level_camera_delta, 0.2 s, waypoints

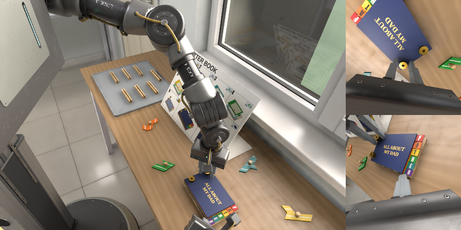R 92 709 314, 7 72 69, 83 35 -44, 0. L 114 686 477, 0 100 0, -90 0 43, 29. Base. Camera 730, 0 67 75, 100 0 0

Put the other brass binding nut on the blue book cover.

R500500500 L501501502500442500502
